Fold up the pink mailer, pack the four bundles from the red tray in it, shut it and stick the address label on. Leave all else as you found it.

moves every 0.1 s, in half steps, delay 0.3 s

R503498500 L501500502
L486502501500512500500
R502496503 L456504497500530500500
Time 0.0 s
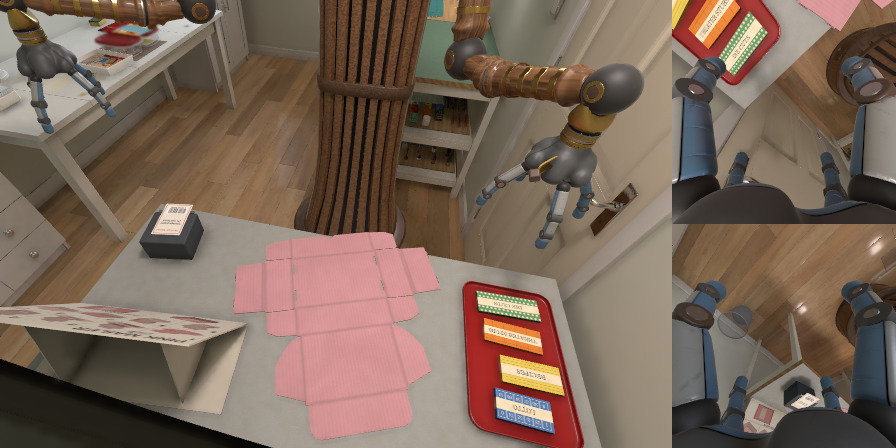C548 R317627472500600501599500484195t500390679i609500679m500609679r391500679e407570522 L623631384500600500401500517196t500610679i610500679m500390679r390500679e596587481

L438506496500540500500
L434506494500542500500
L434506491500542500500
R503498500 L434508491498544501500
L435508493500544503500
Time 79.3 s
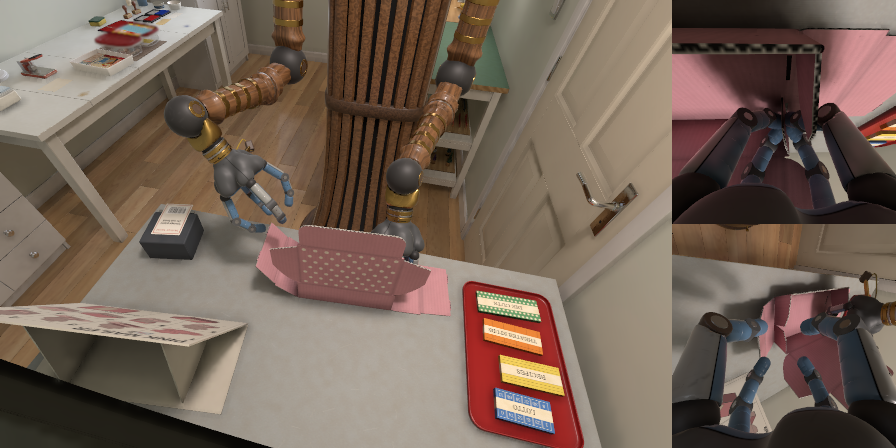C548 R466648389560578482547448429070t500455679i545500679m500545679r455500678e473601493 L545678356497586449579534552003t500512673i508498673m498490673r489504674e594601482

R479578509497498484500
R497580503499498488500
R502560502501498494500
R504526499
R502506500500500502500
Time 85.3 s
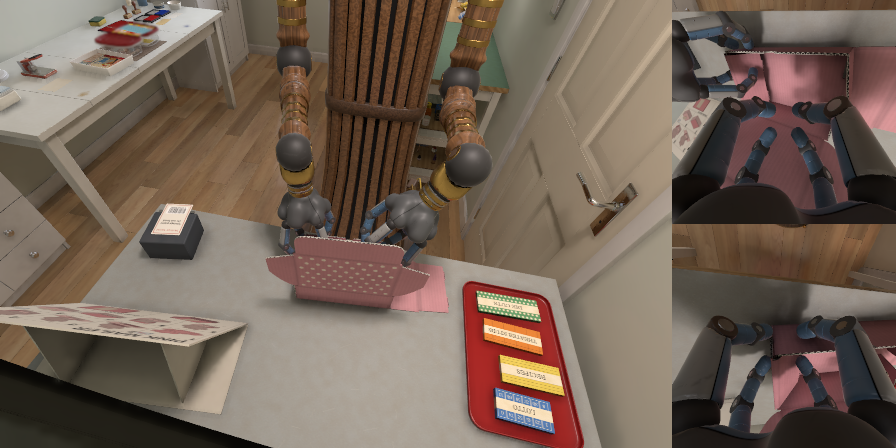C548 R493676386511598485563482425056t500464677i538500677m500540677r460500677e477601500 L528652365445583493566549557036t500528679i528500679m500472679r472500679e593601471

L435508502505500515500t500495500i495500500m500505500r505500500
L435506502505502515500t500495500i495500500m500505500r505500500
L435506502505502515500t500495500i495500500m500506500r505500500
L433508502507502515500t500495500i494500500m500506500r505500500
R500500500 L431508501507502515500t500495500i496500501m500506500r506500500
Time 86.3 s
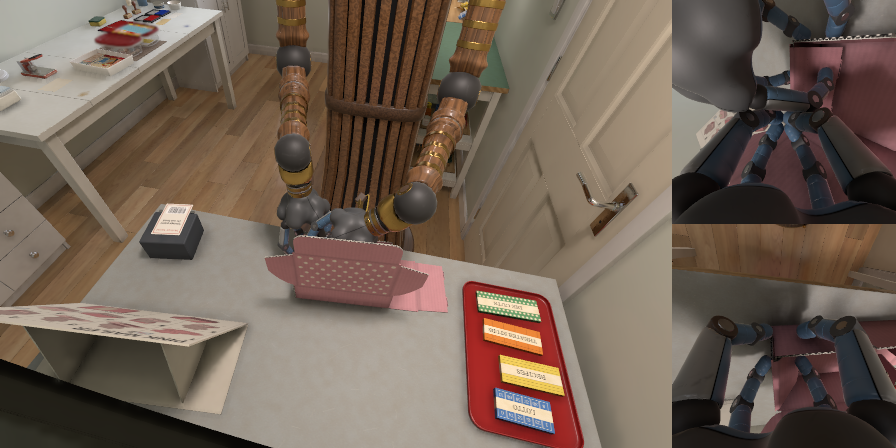C548 R493676386511598485563481425052t500464677i538500677m501536676r460499677e476601501 L492656364425565505554557562004t500510678i513499680m500487680r486500680e588598455

Rt500501499i498500499m499501500r503501499 L498504511500498502500t500494497i490501495m500510495r509500495
Rt500502499i497500499m499500500r504501499 L498502509t500484491i476501485m500524485r524501485
Rt500505498i493500498m499496498r508501498 Lt500478486i467501477m500533477r532501478
Rt500506499i492500498m499495498r509501498 L495504507500498502500t500469477i454501462m500546462r545501463
Ri492500498m499494498r510501497 L493508506501498512500t500469477
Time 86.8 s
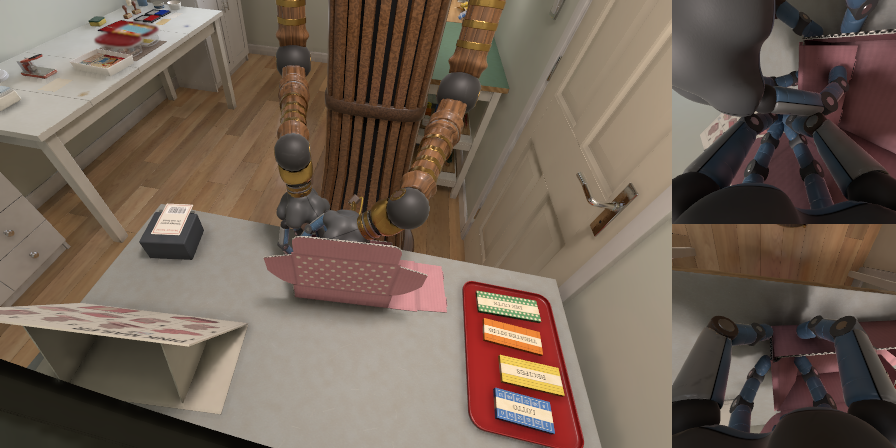C548 R493676386511598485563481425050t500465677i537500676m501535676r461499677e476601501 L490657364424564506553558562000t500508680i511499681m500490681r488499681e587598454

Rt500505499i493501498m499494498r510501497 L490512502500500520500
Rt500504498i493501497r510501496 L494510501501498516500
Rt500508497i490501496m498495498r513501495 Lt500471478m500544463
Rt500508497i489500496m498495498r513501495
Rt500507498i490500497m498494498r512501496 Lt500470477
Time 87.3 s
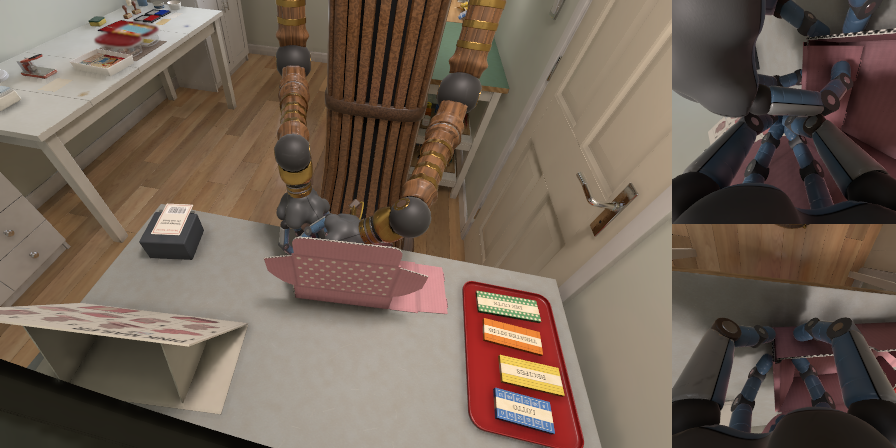C548 R493676386511598485563482425038t500471676i532500675m502528674r465499676e476601500 L488658364418557507548562562000t500507679i510499680m500491680r489499680e587598452

Rt500505498i492501497m498493500r510501496
Rt500503499i495502498m498493500r508502497
Ri496502499m496493500
Rm495493500r506503498
Rm494492500
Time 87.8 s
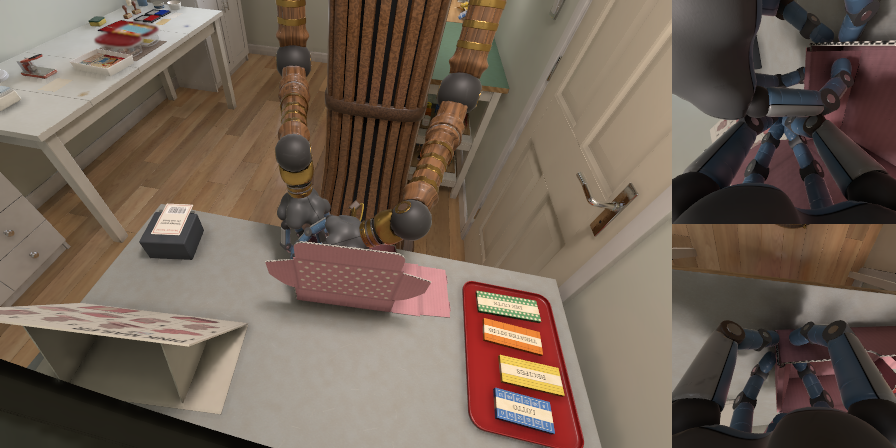C548 R493676386511598485563482425025t500478674i525500673m501522675r473498674e476601500 L488658364418556507547562563000t500507679i510499680m500491680r489499680e587598453

Ri497502499m494492500
Rt500501500i498503499m494492499
hold
hold
hold
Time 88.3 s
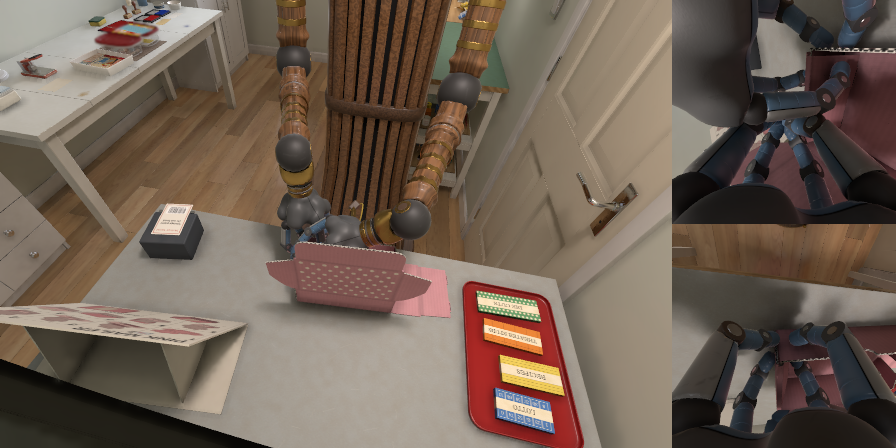C548 R493676385511598485563482425022t500478674i524500674m499520679r471498676e477601500 L488658364417556506547562563000t500507679i510499680m500491680r489499680e588598453

L528506498506500501500
L556516494510500500500
L564530492510500500500
L556542494510502498500
L542554495
L527562500
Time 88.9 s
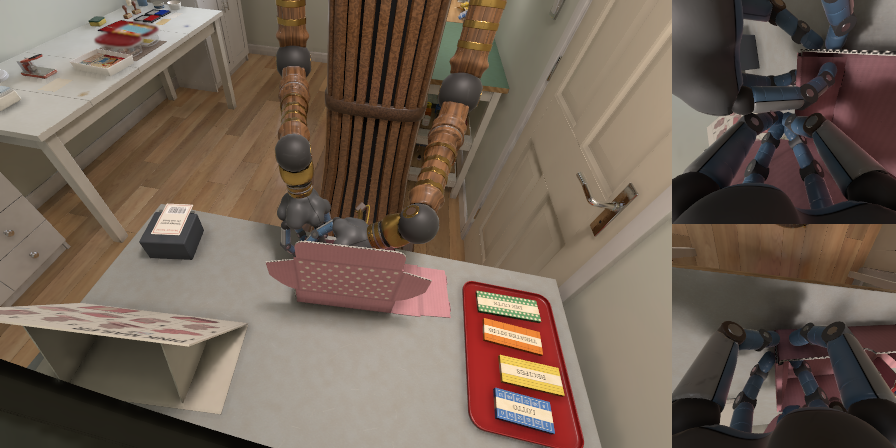C548 R493676385511598486563482425022t500478674i524500674m499520679r471498676e477601500 L496661363417556508547559566000t500507679i510499680m500491680r489499680e589598452

L505558505
L489546506
L479534507
L477520505
L479508507
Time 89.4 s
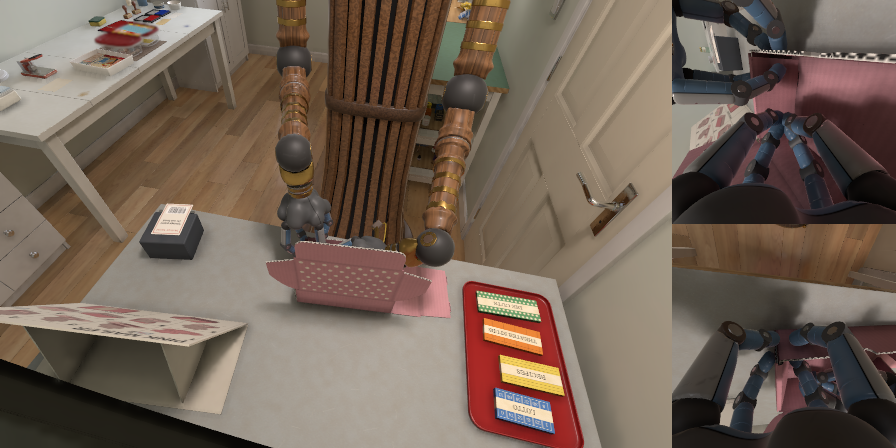C548 R493676385511598486563482425022t500478674i524500674m499520679r471498676e477601500 L503676363418555511547557568000t500507679i510499680m500491680r489499680e588596446

L481500508
R502500502 L483498508
R504500501 L485500507500500500500
R506500501 L485500505
R508502500500500500500m497493497 L485498505
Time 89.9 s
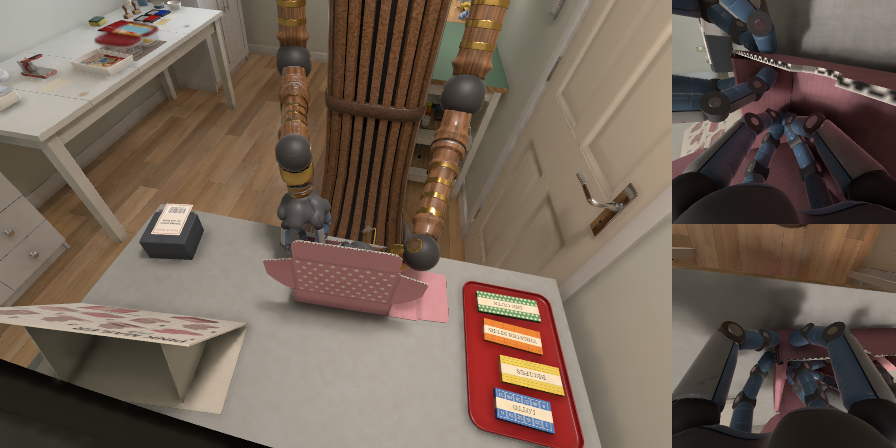C548 R493676385511598486563482425022t500478674i524501674m498519679r471496676e477601500 L497680364418556511548556568000t500507679i510499680m500491680r489499680e587595445

R508502500m497492497r507508497 L483498508
R508502500m498492497 L483498508
Rr506510498 L485500507
Rm500493497
hold
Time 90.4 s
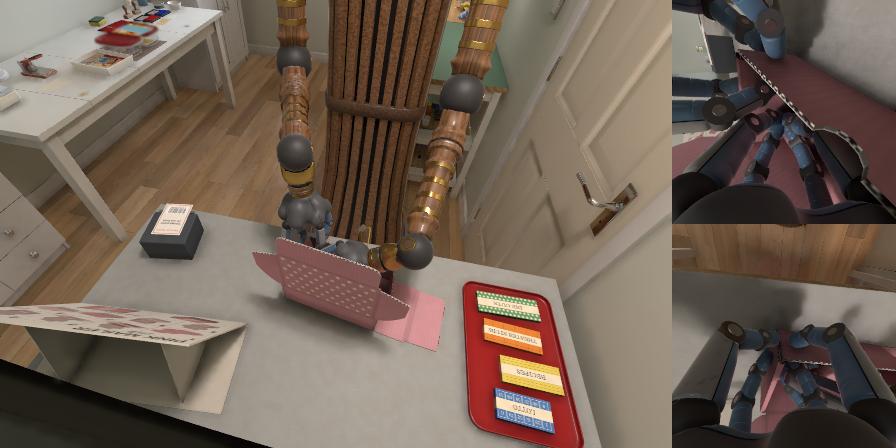C548 R494676386511598485562482424021t500478674i522502673m496519680r471493675e476601500 L494680364418556511547556568000t500507679i510499680m499491680r489499680e586595443

hold
R502502500 L495496503
R498502498502496500500 L496494501
R492502502502492500500 L500494498
R487502507500490500500 L502494498
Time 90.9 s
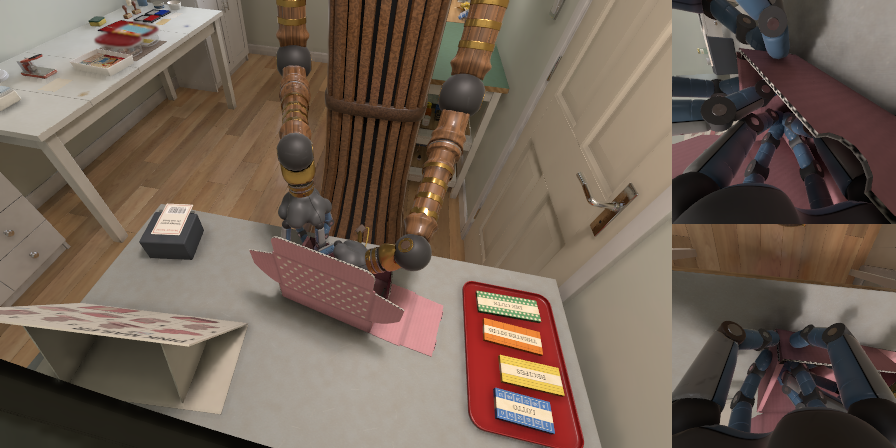C548 R493676386511598485562482424021t500477675i522502673m496518680r471492675e476601500 L493680364418556512548556567000t500507679i510499680m499491680r489499680e585595443

R484502510500490502500m498491496r504509499 L500492498498500498500
R484500510502490502500 L498494500497504497500
R484500510502490500500r504507498 L497496505497506497500
R484502510500490500500 L493498508497506497500
R484502510500490500500 L490498510497506495500
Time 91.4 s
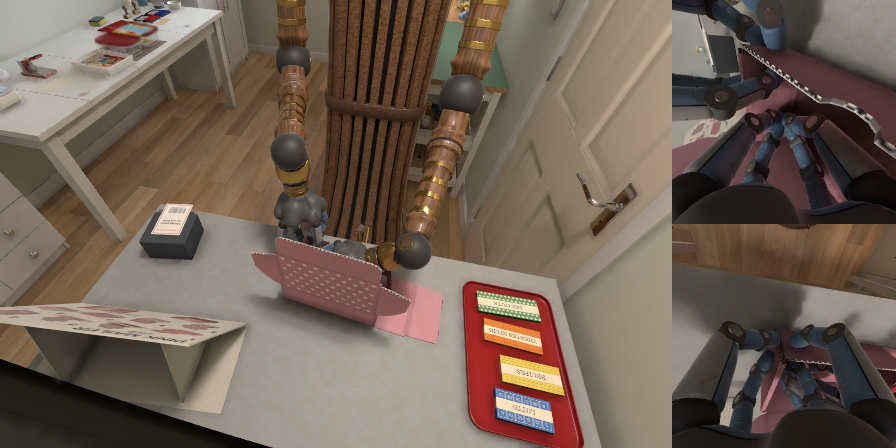C548 R490676387512598486568482429022t500478674i522502673m497520681r472495676e476601501 L493679364419557512549556566000t500507679i510499680m500491680r489499680e585595443

R482502510500490502500 L490498510497508495500
R482502510500490502500 L490500510497508497500
R484502510500490500500 L492500508497508497500
hold
hold
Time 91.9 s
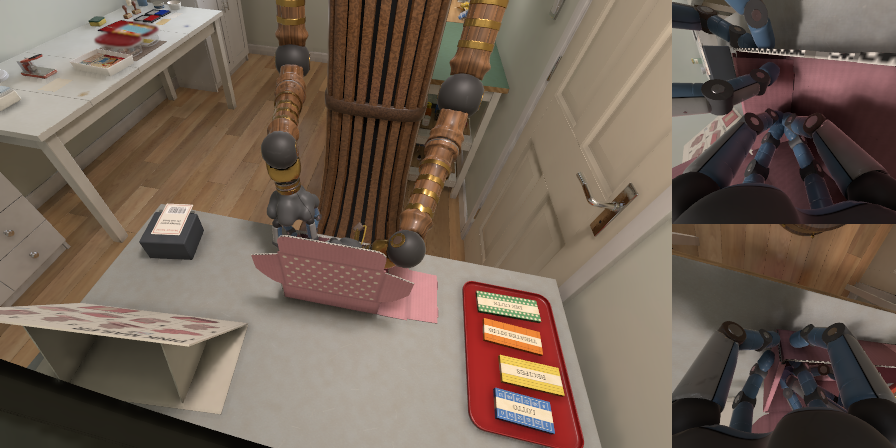C548 R486676389513598487574482436022t500479674i522502673m498520681r472496676e475601502 L491679366422560516556556561000t500507679i510499680m500491680r489499680e584594442

L500498502
hold
Rr504507498
L498504502498498500500
L494512501496496501500
L495516503
L499516504
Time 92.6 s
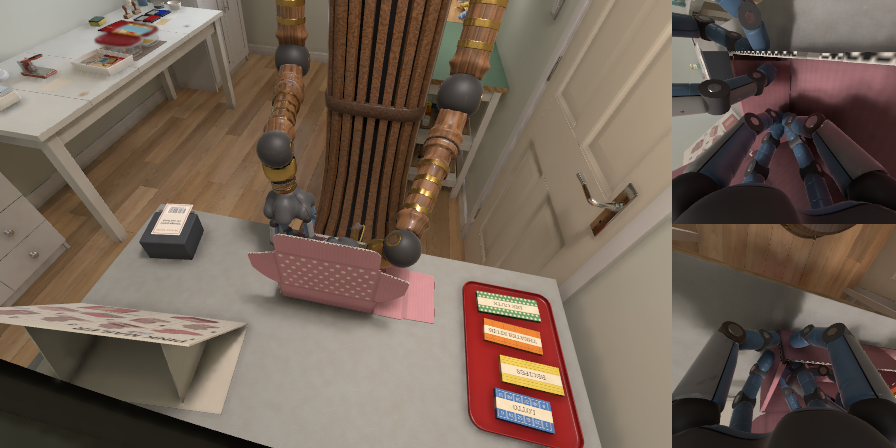C548 R485676389514598487576481437023t500479674i522502673m497521681r472495676e475601503 L490679366423561517557556560000t500507679i510499680m500491680r489499680e584594442

L499514504
L497512505500500498500
L497512505m500545462
hold
Rm499492497r504504499
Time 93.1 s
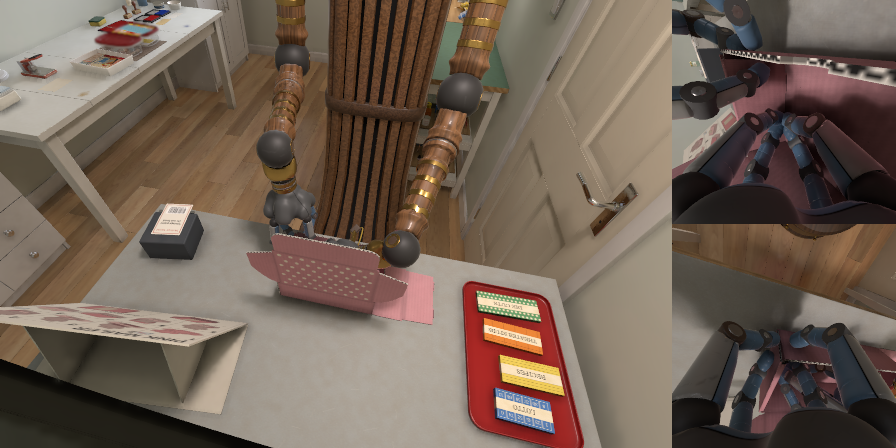C548 R485676389514598487576481437022t500479674i522502673m497521681r471495676e475601503 L490681366422561514556558560000t500506679i510499680m500490680r490498680e584594442

R498502502502510500500m500497499r501502500
R497500503502522500500t500499500i501500500m500501500r499500500
R497500503500526502500t500498500i502500500r498500500
R497494503500524502500t500497500i503500500m499502499r497500500
R497464503500516500500t500499500r498500500
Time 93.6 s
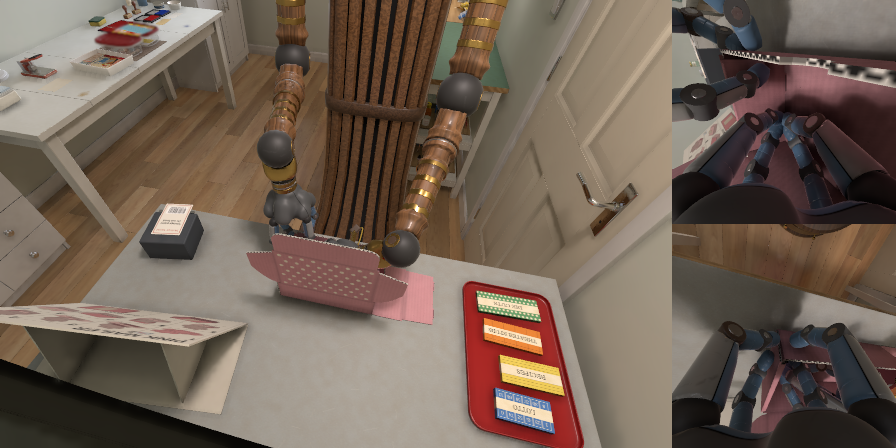C548 R485676389513598487570481431024t500478674i522502673m498522681r471495676e475601503 L490681366422561514556558560000t500506679i510499680m500490680r491498680e584594442

R494434501500508498500i501500500m497500499r501500500
R485428497500502490500i499500500r503500500
R471442490501500477500i498500500r504500500
R455468483501500465500t500496502i502499502m502503499r501502501
R442490480501502459500t500494504i505499504m503508499r498503502
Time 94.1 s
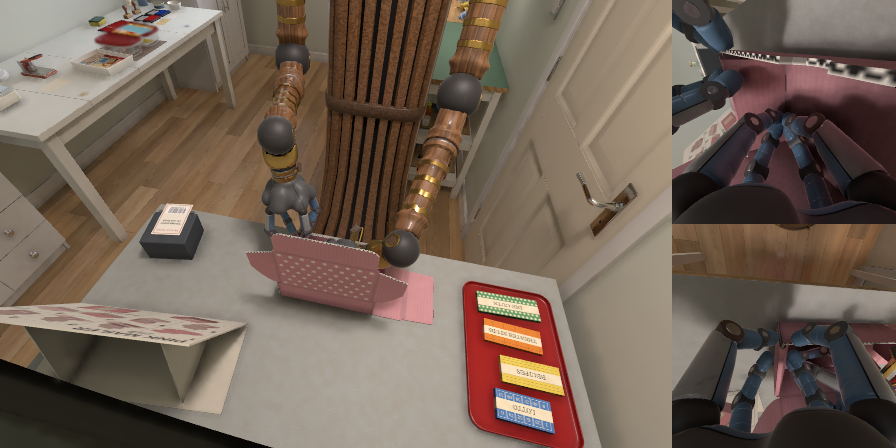C548 R483665390513598485560480423027t500477674i525502673m496524680r470495676e475601504 L490681366422561514556558560000t500506679i510499680m500490680r490498680e584594442

R438500477500502455500t500493504i506498504m503509499r496504502
R442502478499502457500t500495503i505499504
R464500487498502474500t500497501i504499502r497502501
hold
Rt500499500
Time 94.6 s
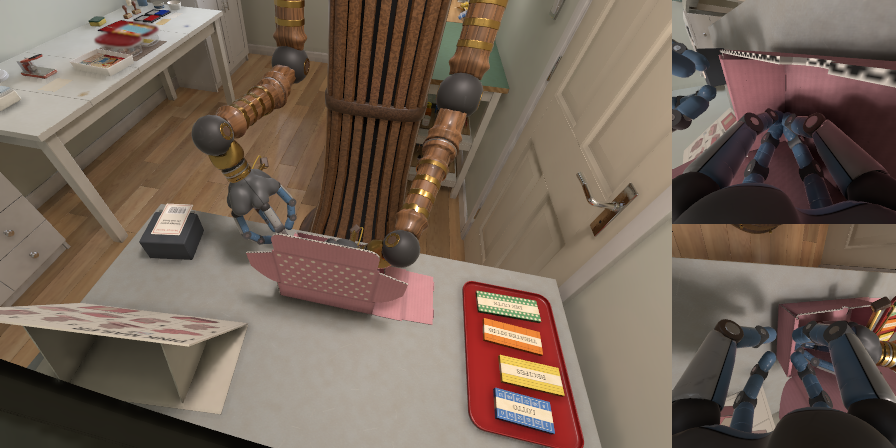C548 R470660384548586485548460422043t500469678i530501678m499532679r469499678e474600492 L490681366422561514556558560000t500506679i510499680m500490680r491498680e584594442

hold
hold
hold
hold
R502500500
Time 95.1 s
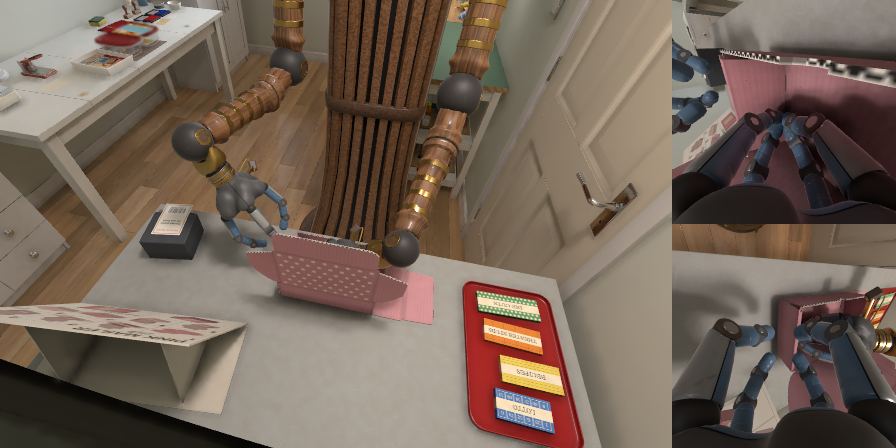C548 R469660383551585484546458422046t500468679i532500679m499533679r468500678e473600490 L490681366422561514556558560000t500506679i510499680m500490680r491498680e584594442

hold
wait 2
R495512487502500491500t500505500i496500500m501494499r504500500
R492526473502500481500
R493530467502500479500t500505500i495500500m500495500
R493528469502500481500t500505500i495500500m500496500r504500500
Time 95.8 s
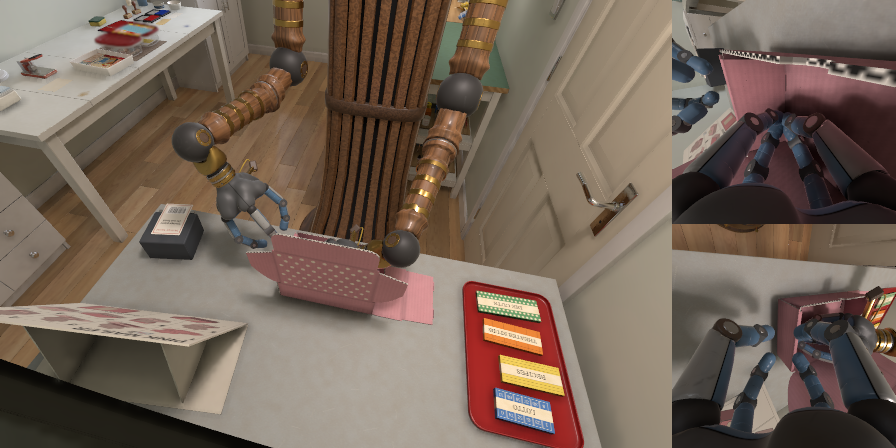C548 R469661383551584485546458422045t500468679i532500679m499533679r468500678e473600488 L490681366422561514556558560000t500506679i510499680m500490680r490498680e584594442

R496526470500500482500t500504500i495500500m500496500r504500500
R500528473501502484500t500505500i495500500m500495500r504500500
R508524480502502489500t500505500i495500500m500495500r504500500
R515518486t500505500i495500500m500495500r504500500
R519516492500500500500t500505500i495500500m500495500r504500500
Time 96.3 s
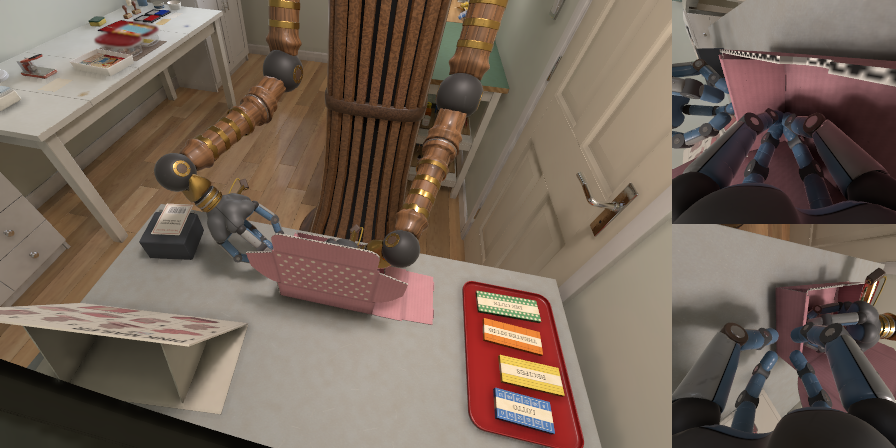C548 R468668374567573486537451421029t500476679i525500679m500525679r474500678e470596472 L490681366422561514556558560000t500506679i510499680m500490680r491498680e584594442

R519514494t500505500i495500500m500495500r504500500
R517508494t500505500i495500500m500495500r505500500
R514502497t500505500i494500500m500494500r505500500 L497510505
R510500500t500505500i496501500m501496500r505500500 L495502507
Rt500505500i496501501m501496501r505500500 L492492508500502500500
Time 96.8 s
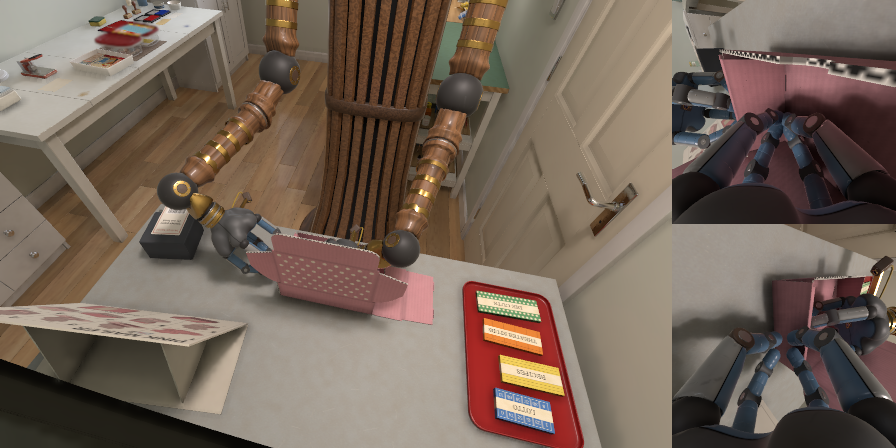C548 R472673371570570486535450421013t500484679i517500679m500517679r479500679e470595469 L490681366422561514556558560000t500506679i510499680m500490680r491498680e584594442

R508502500t500506500i496501501m501496501r505500500 L488490509e502496491
Rt500506499i496501500m501496500r505500500 L484492510500502500500e499496488
R513502501i495502500m501496500r506500499 L482494510
Rr508501498 L478494511
R514504499r508501498 L477494509
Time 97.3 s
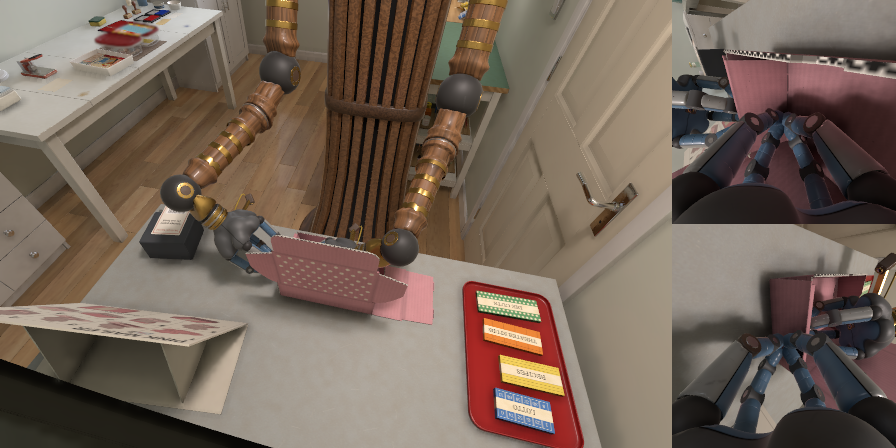C548 R473674370570570486535450421002t500488681i511498680m499510680r485500680e471595469 L489680366423562514557557559000t500507679i510499680m500491680r490499680e584594442

R514504499t500510495i491501495m501492495r509501495 L477494509
R516504499t500518490i480502488m502480488r520501488 L477494507
R518506498t500527483i468502477m502468477r533501477 L475492509
R522506499t500536474i457502464m502457464r544502464 L473492510t500469477
R524508499 L470492513
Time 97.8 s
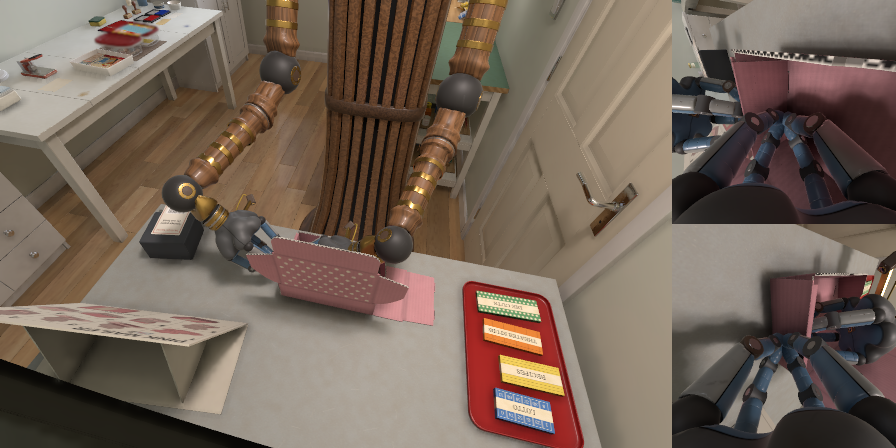C548 R473674370569571486535450421001t500488682i509498680m498508680r487498681e471596469 L486679367423562514557557559000t500507679i509500680m500491680r490500680e584594442

L472492512
hold
Lr544499463
hold
R528508498
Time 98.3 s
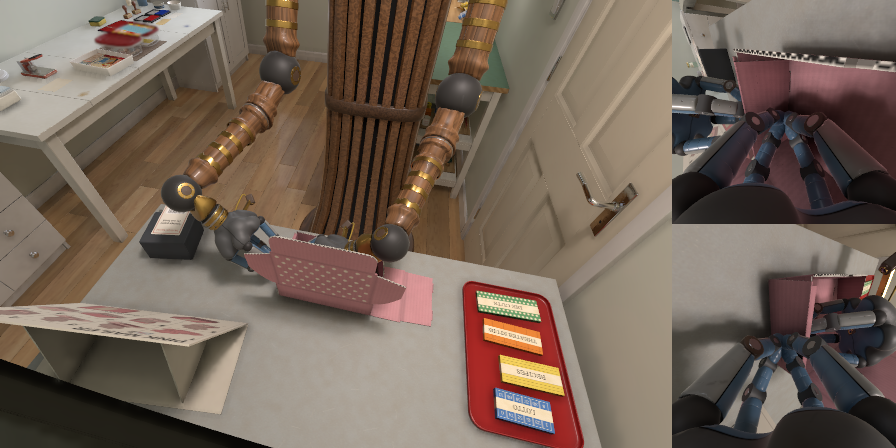C548 R473674370570571486535450421000t500488682i507497679m498506679r489497680e471595469 L484679367424563514557557559000t500509680i509501679m499492679r490501680e583594442

L476498513
L476504511
R528506498 L474508512m501543463
R528504496 L474510512
Ri459503465 L474514512
L474518512
hold
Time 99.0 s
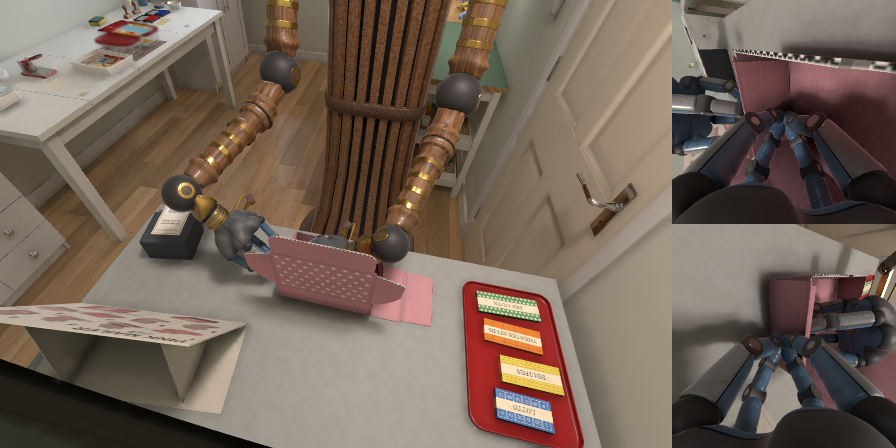C548 R473674370569571486535450421000t500488682i507497679m498506679r489496680e471595469 L484679367423562514557557559000t500508680i509501679m499492680r490501680e583594441

hold
hold
R522504497 L476512511
R514502497 L480512511
R508500498 L484512510
R502498500 L490512508
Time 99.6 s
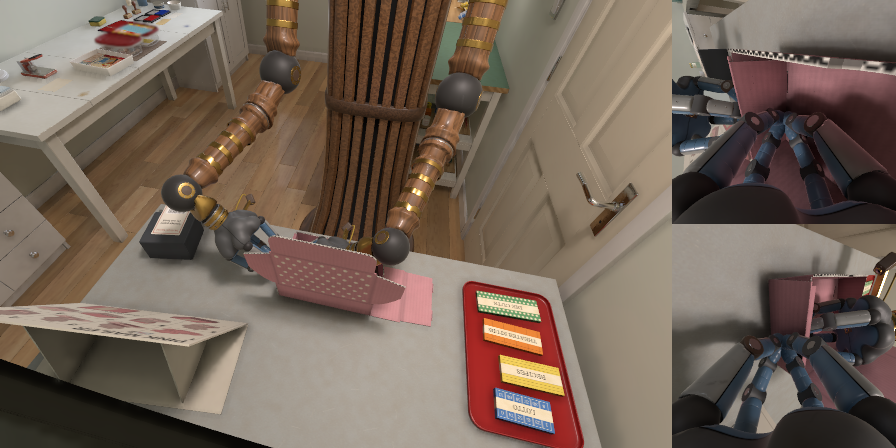C548 R473674370569571486535450421000t500488682i507497679m498506679r489496680e471595469 L484680367422561515557557559000t500508680i509500679m499492680r490500680e583594440

R496488501 L493512508
R493472504 L497512505
R495456505502500508500
R503446503504500518500 L499510506
R521444502506500525500
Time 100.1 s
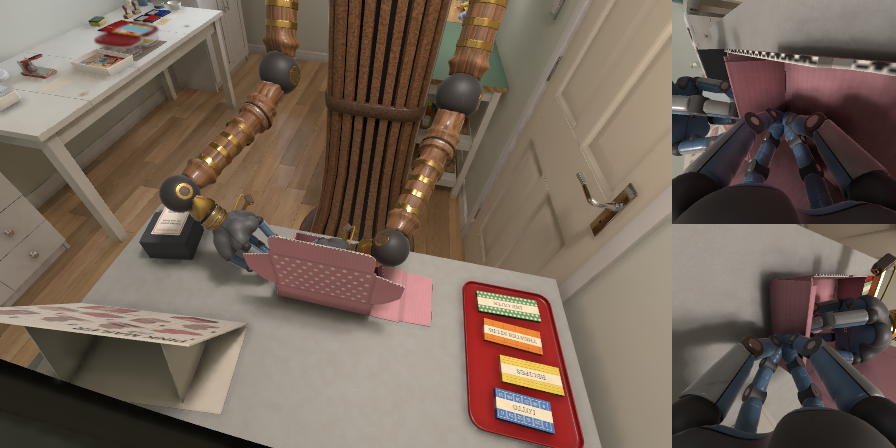C548 R472672370569571487535450421000t500489681i508499679m498507679r489497680e470595469 L484681367422561515556558559000t500507679i510499680m500491680r490499680e582593440

R536450498506500529500
R540476497506500525500
R538504496503500516500
R522520499501500506500
R506520499 L497510505502500498500
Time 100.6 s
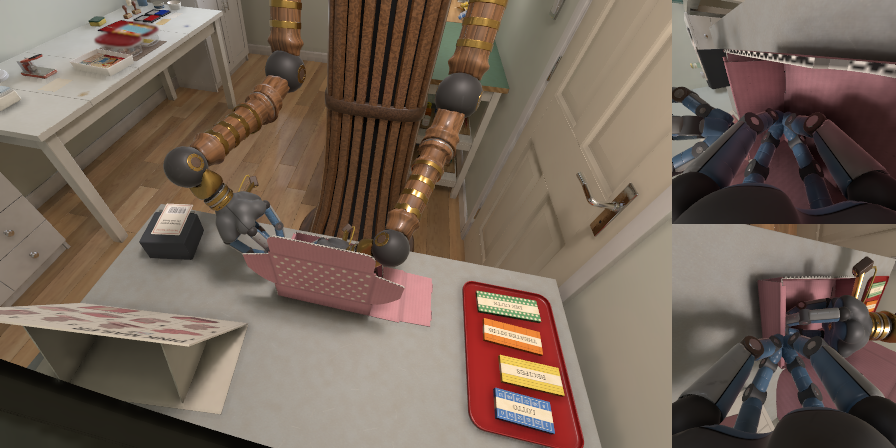C548 R476659370553584489544461419000t500489681i508499679m498507679r489497680e474598476 L484681367422561515556558559000t500507679i510499680m500491680r490499680e582593440

R500518500500500500500
R498520502
R498526502r541502465
R498530500
hold
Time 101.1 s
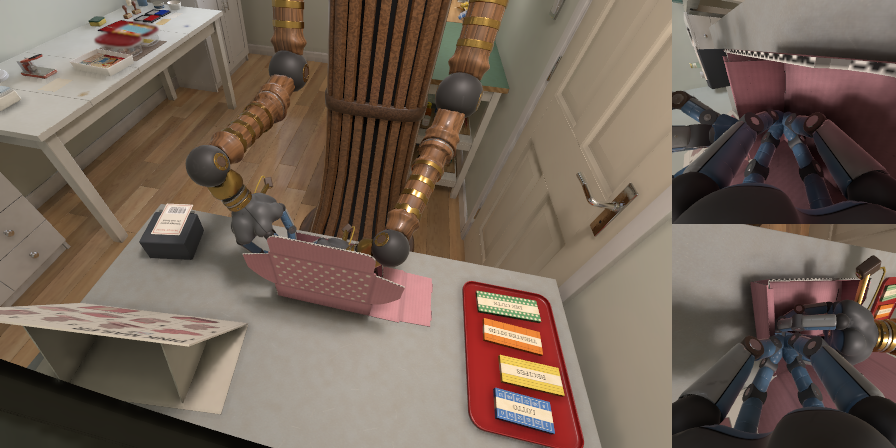C548 R480663370549587490546465419000t500490680i508500679m499507679r490498679e475598476 L484681367422561515557558559000t500507679i510499680m500491680r491499680e582593439

R497528503m501457463
Rm501456463
Rr540500466
hold
hold
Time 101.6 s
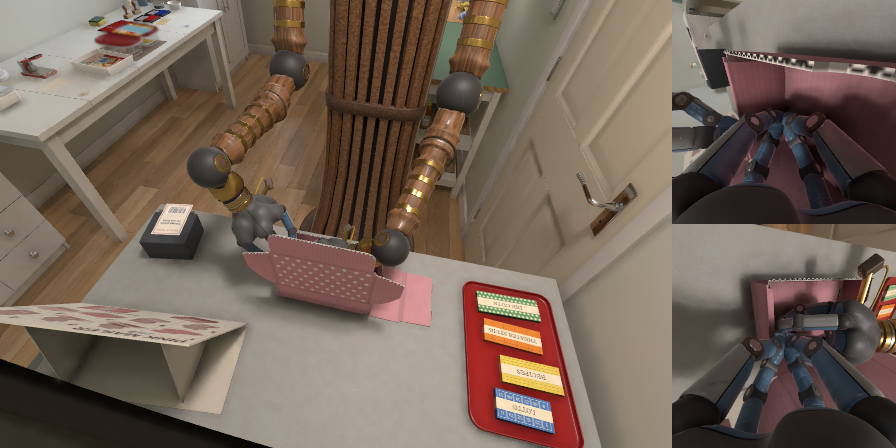C548 R480664369549587490546465419000t500492680i509501680m499509680r490500678e475597475 L484681367422561515557558559000t500507679i510499680m501491680r491498680e582593439

R497510503 L503502503
R499492504 L509494502
R505472503499500504500 L516486501
R513454503498500509500 L527472500
R524446505497500513500 L541452499
R529452502497500515500 L556440496
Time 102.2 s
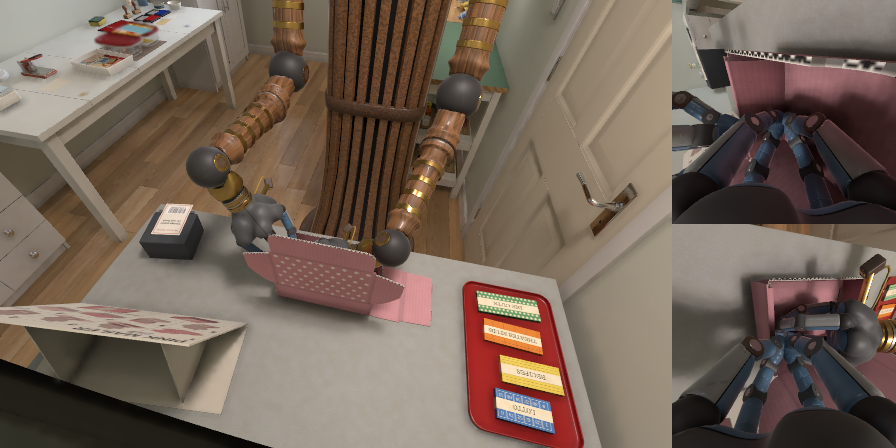C548 R480661369548587490546466418000t500491680i508500679m499509680r490499679e475598477 L486680366423562515557557559000t500507679i510499680m500491680r490499680e583594441

R520472500500500510500 L572436491497502495500
R508492498501500504500 L582436490493504487500
R500500498 L588436489490504482500
L592436488487506478500
L594436490485508477500
